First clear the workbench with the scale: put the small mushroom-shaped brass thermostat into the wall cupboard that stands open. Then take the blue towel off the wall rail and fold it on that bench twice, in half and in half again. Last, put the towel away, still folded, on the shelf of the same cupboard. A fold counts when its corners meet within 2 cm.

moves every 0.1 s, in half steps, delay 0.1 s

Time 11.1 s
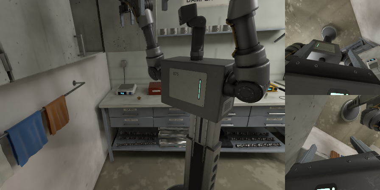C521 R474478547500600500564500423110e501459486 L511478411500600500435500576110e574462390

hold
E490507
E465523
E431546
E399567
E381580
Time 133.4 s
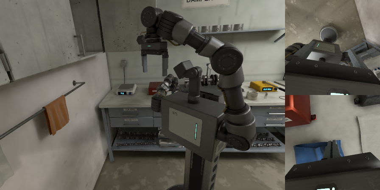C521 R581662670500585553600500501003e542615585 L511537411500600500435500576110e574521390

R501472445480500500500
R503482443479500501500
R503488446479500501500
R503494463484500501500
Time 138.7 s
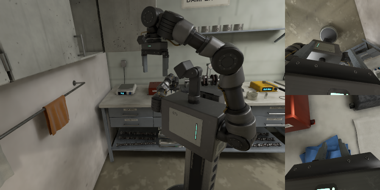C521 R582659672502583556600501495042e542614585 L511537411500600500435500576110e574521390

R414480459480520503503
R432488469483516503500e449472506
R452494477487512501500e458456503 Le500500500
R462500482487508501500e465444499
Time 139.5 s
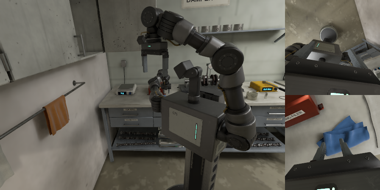C521 R561656662508591540598500479045e522602587 L511537411500600500435500576110e575521390

hold
hold
R501500499
hold
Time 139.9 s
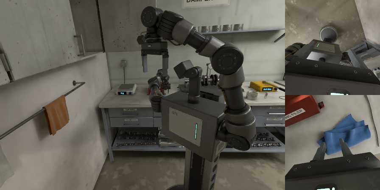C521 R560656662508592539598500479045e521602587 L511537411500600500435500576110e574520390

R496504504501502499500
R492514523508506497500
R487528538516510496497
R486536545518510496500
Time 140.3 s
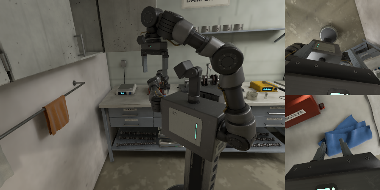C521 R559658664510591541597500477045e520603587 L511537411500600500435500576110e574520390

R487540541517508494500
R492538531513506496500
R497536523510504496500
R500534517508502497500
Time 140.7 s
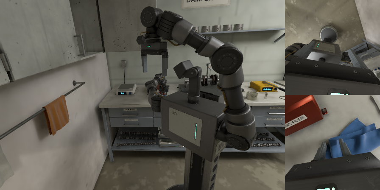C521 R557665671515586549596500472042e514609587 L511537411500600500435500576110e575520390

R501532513507500499500
R499522507
hold
hold
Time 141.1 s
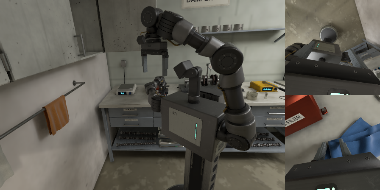C521 R557671673515584552596500471042e513613586 L511537411500600500435500576110e575520390

R501500499501500499460
R501500499500500500460
R500500500500500500460
R501498501500500500471
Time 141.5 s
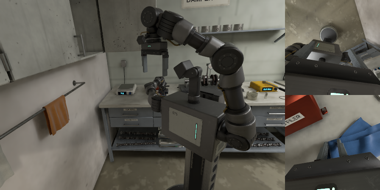C521 R557671673516584552596500471022e512613586 L511537411500600500435500576110e575520390

hold
hold
R499498499
R496490496500498500500
R493480493500496500500
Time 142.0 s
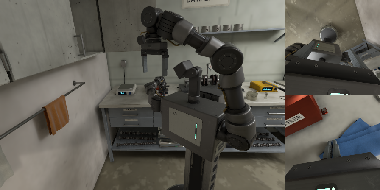C521 R557670673516584552596500471004e512613586 L511537411500600500435500576110e574520390

R492474492500494500500
R492476492
R494484494500496500500
hold
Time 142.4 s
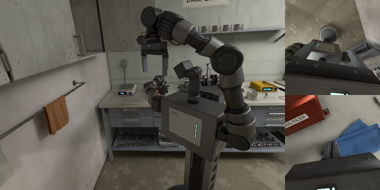C521 R555667672514584553597500474004e510611586 L511537411500600500435500576110e574520390

hold
hold
R500498497500498500500
R494490489497488500500
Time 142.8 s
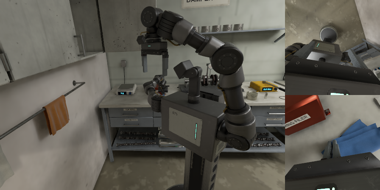C521 R555666672514584553597500475004e510611586 L511537411500600500435500576110e574520390

R489482477496478501500
R486476472493470501500
R484478467493470501500
R484482467492470500500
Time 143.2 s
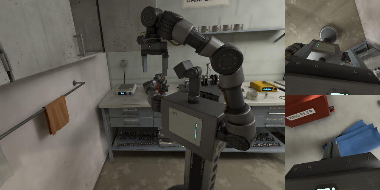C521 R553662668506585552599500489004e509609586 L511537411500600500435500576110e574520390

R483486466490470501500
R483490466490468501500e517472500
R484492467490470501500e511454497
R487494476492480500500e507460499
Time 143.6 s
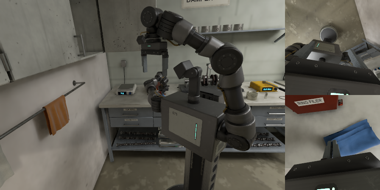C521 R550660662496588547600500508004e511607586 L511537411500600500435500576110e574521390

Re504478499
hold
hold
hold
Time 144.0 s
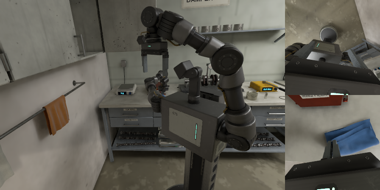C521 R549659659494589544599500514004e512601586 L511537411500600500435500576110e574521390

hold
R504508487511498503500
R506516477520496503500e463506497
R507524470524496504500e456506493
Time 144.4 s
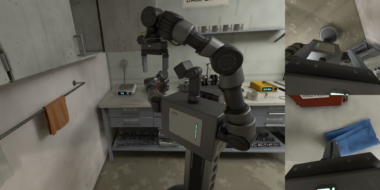C521 R549660658492587548599501515004e511602586 L511537411500600500435500576110e574521390

R506526472523498503500e466502494
R507528473523500503500e473504496
R507526476520500503500e482502496
R504516484e492500497
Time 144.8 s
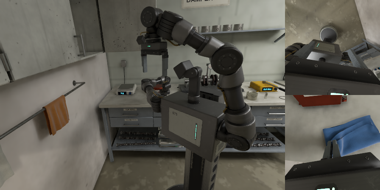C521 R550665653490579561599500515004e504603585 L511537411500600500435500576110e574521390

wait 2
R500500500
hold
R497494506503498500500
R492482517506498500500
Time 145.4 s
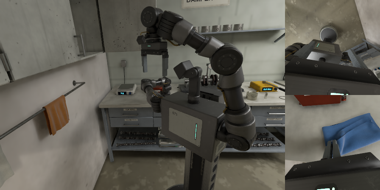C521 R551667652490577563599500515004e503603585 L511537411500600500435500576110e574521390

R486476528506496500500
R483478537503494500500
R483488537
R483498540497494500500
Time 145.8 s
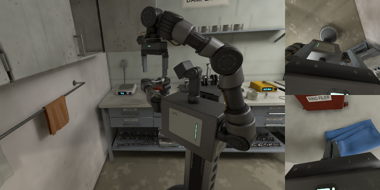C521 R548663656489575565598500517004e503602585 L511537411500600500435500576110e574521390

R483506537494494500500
R486512534493494499500
R487514530492496497500
R489516528490496496500
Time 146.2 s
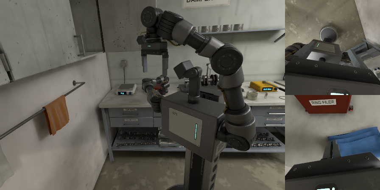C521 R545664663487577562598500521004e506602585 L511537411500600500435500576110e574521390

R492512523492498497500
hold
R500502503
hold
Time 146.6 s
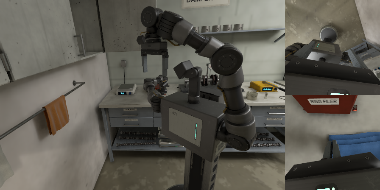C521 R544667668487581558598500522004e509603586 L511537411500600500435500576110e574521390

hold
R499502504499502501500
R499508510497506500500
R497510511497510500500
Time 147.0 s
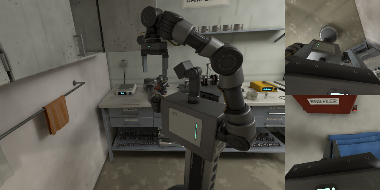C521 R543667668487581558598500521004e509603586 L511537411500600500435500576110e574521390

R499512510497512500520
hold
R500502503
hold
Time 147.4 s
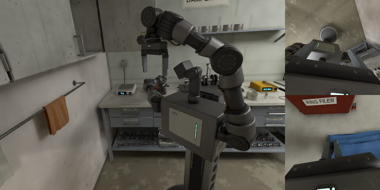C521 R543669670491582557599501515018e509604586 L511537411500600500435500576110e574521390

R500496500
R501480496499502499500
R503462494497504500500
R516452490494508500500
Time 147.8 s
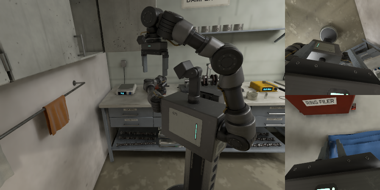C521 R543668670491582557599500515024e509603586 L511537411500600500435500576110e574521390

R531452489492510500509
R557462483487510499500
R572472479484512499516
R585480474483512500500
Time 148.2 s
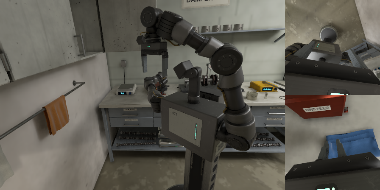C521 R548659668495585553600500509028e512599586 L511537411500600500435500576110e574521390

R581484476483512500500
R557490483
hold
R503500500499500499500
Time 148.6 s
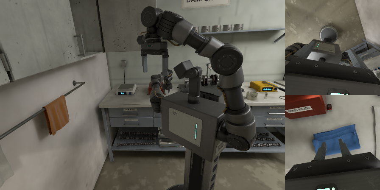C521 R563656664499590544600501501040e527595586 L511537411500600500435500576110e574521390

hold
R499500501
hold
hold
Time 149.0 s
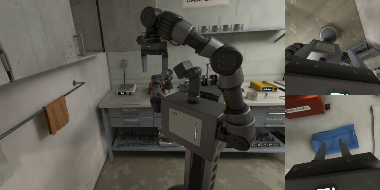C521 R563656664499590544600500502040e528595586 L511537411500600500435500576110e574521390

R501498499
hold
R500498500
hold
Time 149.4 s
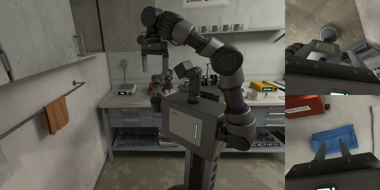C521 R563656664499590544600500501040e528595586 L511537411500600500435500576110e574521390

hold
hold
hold
R499502501503516500500
R499504501504532499497
